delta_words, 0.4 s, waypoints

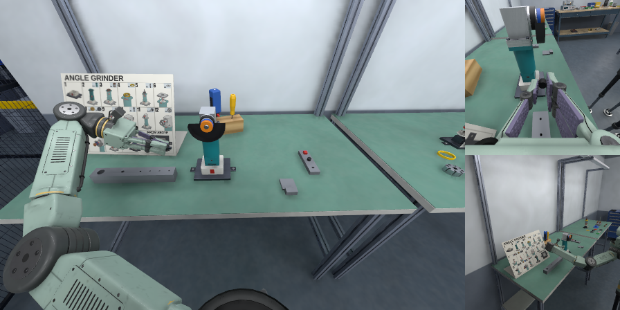R -228 318 443, 92 39 0, -2 6 -100, 14. Base. Head 9 39. Camera 480, 0 63 78, 100 0 0

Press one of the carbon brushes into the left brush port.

R right 22 down 73 away 45 tipnear 2 ccw 2 tipright 12 close 14 B500500500
